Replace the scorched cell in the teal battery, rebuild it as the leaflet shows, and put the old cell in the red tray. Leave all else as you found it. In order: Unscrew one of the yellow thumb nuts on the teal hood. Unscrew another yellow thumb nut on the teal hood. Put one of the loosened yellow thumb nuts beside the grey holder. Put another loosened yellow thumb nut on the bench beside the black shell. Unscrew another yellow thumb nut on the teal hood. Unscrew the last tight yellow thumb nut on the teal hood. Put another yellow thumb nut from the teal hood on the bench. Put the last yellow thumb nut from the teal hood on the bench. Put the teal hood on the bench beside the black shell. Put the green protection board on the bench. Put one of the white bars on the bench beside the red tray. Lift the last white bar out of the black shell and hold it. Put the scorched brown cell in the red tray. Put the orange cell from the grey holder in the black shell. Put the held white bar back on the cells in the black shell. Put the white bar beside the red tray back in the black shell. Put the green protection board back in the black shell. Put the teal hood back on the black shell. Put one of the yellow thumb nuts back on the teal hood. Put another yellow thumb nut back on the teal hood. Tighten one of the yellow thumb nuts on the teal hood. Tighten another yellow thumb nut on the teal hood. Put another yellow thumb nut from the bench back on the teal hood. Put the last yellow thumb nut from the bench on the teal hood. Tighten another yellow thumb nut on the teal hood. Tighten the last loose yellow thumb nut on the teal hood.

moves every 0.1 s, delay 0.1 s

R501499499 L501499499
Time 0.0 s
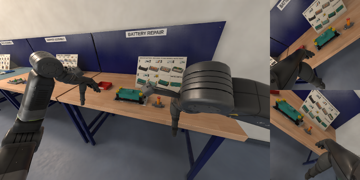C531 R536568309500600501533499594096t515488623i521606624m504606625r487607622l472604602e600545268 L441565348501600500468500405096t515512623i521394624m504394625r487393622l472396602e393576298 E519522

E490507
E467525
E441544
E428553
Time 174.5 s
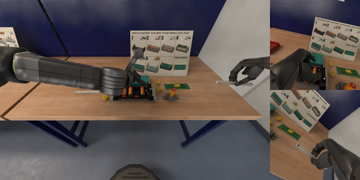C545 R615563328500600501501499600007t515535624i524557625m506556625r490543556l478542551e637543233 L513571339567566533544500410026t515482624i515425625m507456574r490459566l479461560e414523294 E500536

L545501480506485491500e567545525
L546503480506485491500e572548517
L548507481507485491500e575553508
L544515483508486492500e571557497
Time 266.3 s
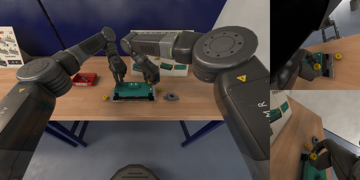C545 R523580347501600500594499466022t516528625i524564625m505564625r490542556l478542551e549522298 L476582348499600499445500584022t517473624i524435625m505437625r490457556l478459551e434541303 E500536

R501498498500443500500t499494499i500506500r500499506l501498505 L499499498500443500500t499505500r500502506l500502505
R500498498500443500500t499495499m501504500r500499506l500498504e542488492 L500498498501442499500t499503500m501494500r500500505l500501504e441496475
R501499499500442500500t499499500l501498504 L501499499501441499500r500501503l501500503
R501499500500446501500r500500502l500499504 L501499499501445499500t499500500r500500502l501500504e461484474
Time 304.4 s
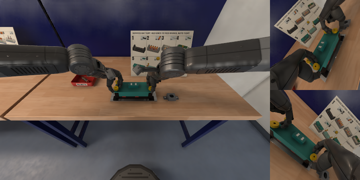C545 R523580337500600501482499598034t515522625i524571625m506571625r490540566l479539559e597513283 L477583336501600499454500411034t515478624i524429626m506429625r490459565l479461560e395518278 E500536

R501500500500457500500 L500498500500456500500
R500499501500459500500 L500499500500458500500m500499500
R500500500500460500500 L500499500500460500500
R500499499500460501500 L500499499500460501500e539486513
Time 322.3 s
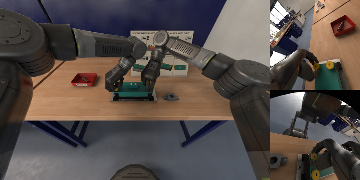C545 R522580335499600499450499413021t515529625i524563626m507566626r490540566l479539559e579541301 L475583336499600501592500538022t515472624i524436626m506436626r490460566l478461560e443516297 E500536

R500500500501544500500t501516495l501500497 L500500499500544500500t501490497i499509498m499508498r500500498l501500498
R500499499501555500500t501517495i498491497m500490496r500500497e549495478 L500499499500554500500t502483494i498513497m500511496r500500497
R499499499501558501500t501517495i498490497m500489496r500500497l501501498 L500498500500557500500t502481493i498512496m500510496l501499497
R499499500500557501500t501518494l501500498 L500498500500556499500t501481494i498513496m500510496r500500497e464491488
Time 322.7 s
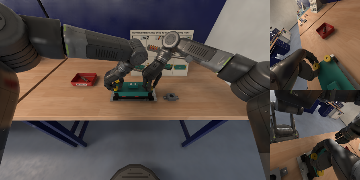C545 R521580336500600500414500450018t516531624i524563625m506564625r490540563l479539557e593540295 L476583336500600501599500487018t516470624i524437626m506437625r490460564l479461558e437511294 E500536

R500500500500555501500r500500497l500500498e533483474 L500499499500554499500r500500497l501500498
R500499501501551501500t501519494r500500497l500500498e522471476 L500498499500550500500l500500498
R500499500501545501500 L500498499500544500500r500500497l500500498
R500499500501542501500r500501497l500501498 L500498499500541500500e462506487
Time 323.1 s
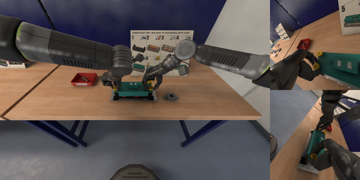C545 R522580336499600500403499526017t516531624i524562625m506564625r490540560l479540554e607532284 L476583336500600500561500421017t515470624i524438626m506438625r490460561l479460556e421508289 E500536

R500499500500540500500 L500499499500540499500i498511496r500499497l500499498
R501499500500538500500t500517494i499492497m499491496l500501498e489467493 L500498499501538499500e464512486
R501499500500539500500t500519494i499491497m499489496r500501499 L500498499500538499500
R501499500500542499500l500501499e484489507 L500499499500541500500r500499498l500499498
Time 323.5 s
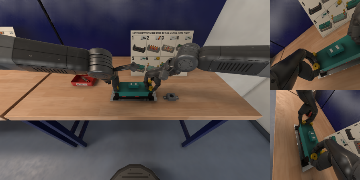C545 R522580337499600501434499575017t516531624i524562625m506564625r490541557l478541552e606519279 L477583336501600500507500400017t515470624i524438625m506438625r490459558l478459553e406512284 E500536

R501499500500545499500t500515495i498493498m500491497r500501499e483506517 L500499499500544500500
R501499500501545500500t500517494i498492498m500490496r500501499 L500499499500544500500
R501499500501542500500t500519493 L500499499500541500500r499499499
R502499499500540500500i498491497r499501499 L500499499500539499500
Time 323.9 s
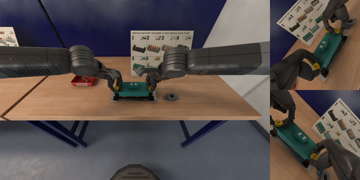C545 R523580337500600501491499600017t516530624i524562625m506564625r490542556l478542551e599516284 L477583336500600499447500415017t516470624i524438625m506438625r490458557l478458551e394521279 E500536

R502499498500540500500t499516494i498493497m500491496e463488512 L500499499500540499500
R502500498500541499500t499518494i498492497m500490496 L500499499500541500500
R502500498500543499500 L501499499500543500500
R502500498499547500500t500519494e456494510 L501499499499547501500
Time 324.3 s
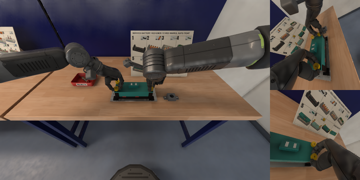C545 R524580336501600502548498588017t516530624i524561625m507564625r490543556l478542551e584512289 L477583335501600500409501459017t516469624i524437625m506438625r490458556l478458551e391531281 E500536

R502500498499552500500 L501499499499552501500
R503499498499555500500e458504510 L501499499499556501500t499482494i498513496r500499500
R503500497499556500500 L501499498499557500500
R502500497499558500500e467511508 L501499497499558501500e551504528
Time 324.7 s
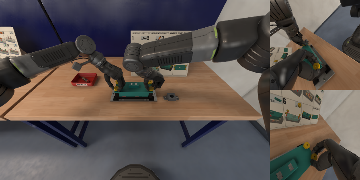C545 R524580336501600501594498534017t513530624i524561625m507564625r489543556l478542551e567511293 L477583335500600500404500529017t517469624i525437625m506438625r490458556l478458551e401540291 E500536

R502499496499555500500t504520494e470509506 L501499497499556501500
R501499496500536500500e483505502 L501498497499537501500
R500499496500515501500t510520494i499495499m499489496e494504502 L500498497499515501500t496482494i497513496
hold
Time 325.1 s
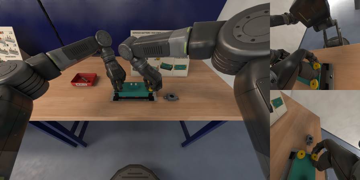C545 R524580334502600500593498464016t508530623i524558624m507564625r489543556l478542551e555514295 L476583335500600500448501585016t519470624i525437626m506440625r490457556l478458551e419540299 E500536

Rt513521493m499489495
Rt510517495i498497498m499491496 Lt495485495i498510497m500506498
Rt503506499i499499500m499496499 L500499498t498494498i499504499m500502499
R501500497t499500500i499500500m500501500 Lt500501500i501500500m500499500
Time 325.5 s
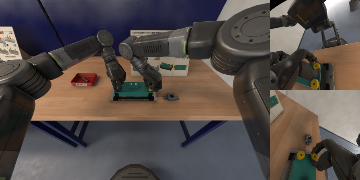C545 R524580334502600500592498461016t509530623i524559625m507564625r489543556l478542551e555514295 L476583335500600500450500587016t519470624i524437626m506440625r490457556l478458551e420540300 E500536

Rt499499500i500501500m500501500 L499499497t500501500i500499500
R500499497t500499500i500501500m501503500 Lt500502500i500498500m500498500
R499495498t500499500i500502500m500503500 L500494497t499502500i500497500m500497500
R499489499499499501500t501496500i500506500m500505500r500500501l500500501 L500488497500499501500t499505500i500494500m500493500r500500501l500500501
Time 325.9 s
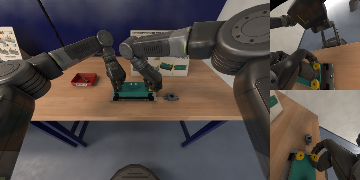C545 R524580334502600500592498461021t508527624i524561625m507565625r489543556l478542551e555514295 L476583335500600500450500587020t520472624i524435626m505438625r490457556l478458551e419540300 E500536

R500483499500495500500t504491500i500513500m500508500r500500503l500498504 L500481497500492500500t498509500i500491499m501488499r500502503l501502503
R502480498500489500500t505493500i500513500m500507500r500499504l500499503 L498477498500482500500t497507500m501490500r500501503l500501503
R506477497500476500500t505496500i499508500m499504500r500498507l501498505 L492475497500467500500t497504500m501495500r500502506l501502505e469488485
R511476495500462501500i499502500r500499504l501500503 L488477495500455500500i500499500e455487476
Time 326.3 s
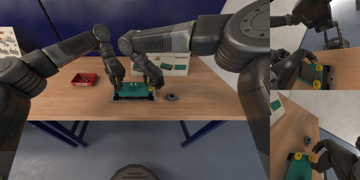C545 R524574334502600500595498468037t511520624i524572625m507573626r490542559l478540554e556511294 L475576334499600500440500580037t518479624i524427625m506427625r490459559l478460554e417538299 E500536

R516479492500455501500r500501504l500500503 L483481493500450500500r500500504l500500503e448490468
R522484491500454500500r500500502l500500502 L481485492500448500500t499500500r500500502l500500502e448491462
R526489491500454500500r500500502 L478490491500447499500r500500502e450491457
R527493491500454500500t501500501l501500501 L476493491500448499500e456491454
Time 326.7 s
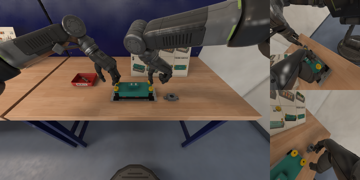C545 R531566333501600500596499528040t514519624i523574625m506574626r490542564l478540557e572502287 L469569333499600499403499523039t516480624i524426625m506426625r490459564l478460558e396533286 E500536

R528495490500454500500r500499501l501500501 L475496490500448499500r500500502l501500501
R529497490500453500500 L475497490500448500500
R528496490500453500500t500501500r500499501e566522466 L476496490500448500500
R527497491500454500500l500499501e561529464 L477496491500448500500
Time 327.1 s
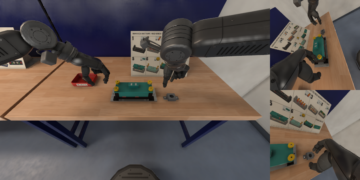C545 R542564330501600501557499582040t515519625i523574625m506574626r490540565l479540559e598505276 L459567330500600499414500449039t515480624i524426625m506426625r490459566l479460559e380530268 E500536

R526496491500455500500e555535463 L477496491500449500500
R525496491500455500500e548538464 L476495491500450500500
R517497494500471500500 L484496494500466500500
R507498498501489500500 L494497497500486500500
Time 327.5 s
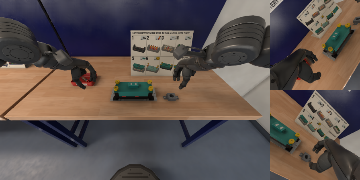C545 R552563327500600501494499600039t515520625i523574625m506574626r490540566l478539560e621518260 L448566326501600500471501404039t515480624i524426625m506426625r490459566l479460559e375525258 E500536

hold
L499500500
hold
hold
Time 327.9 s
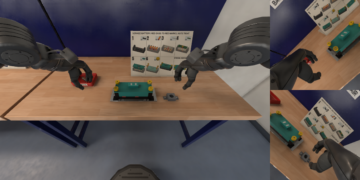C545 R554563327500600502484498599039t515520625i523574625m506574626r490540566l478539560e624521258 L447565326502600500483501401039t515480624i524426625m506426625r490459566l479460559e376525258 E500536

R501499498 L501499498
R501499497499500500500 L501499498
hold
hold
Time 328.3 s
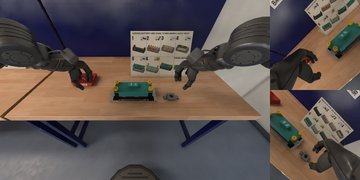C545 R554563326500600501484499599039t515520625i523574625m506574626r490540566l478539560e624521258 L447566326501600500483500401039t515480624i524426625m506426625r490459566l479460559e376524258 E500536

hold
hold
hold
hold
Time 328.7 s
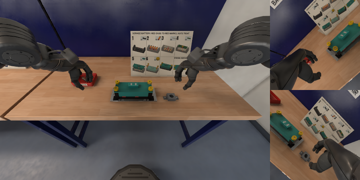C545 R554563326500600501484499599039t515520625i523574625m506574626r490540566l478539560e624521258 L447566326501600500483500401039t515480624i524426625m506426625r490459566l479460559e376524258 E500536

hold
hold
hold
hold
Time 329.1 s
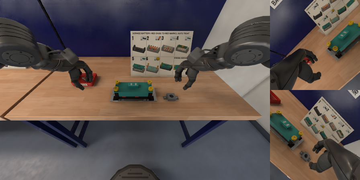C545 R554563326500600501484499599039t515520625i523574625m506574626r490540566l478539560e624521258 L447566326501600500483500401039t515480624i524426625m506426625r490459566l479460559e376524258 E500536

done
